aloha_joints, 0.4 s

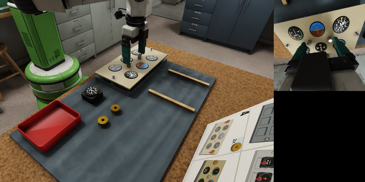R joints 77 63 -99 122 63 -97 49, 740 -148 81, 0 0 -100, -6 -100 0, 94. Torso joints 475. Camera 1037 -670 421, -35 66 -66, 87 50 4
[1.347, 1.106, -1.731, 2.129, 1.095, -1.688, 0.856, 1.00, 0.475]

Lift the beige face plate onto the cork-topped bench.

[1.348, 1.096, -1.745, 2.117, 1.079, -1.678, 0.849, 1.00, 0.475]
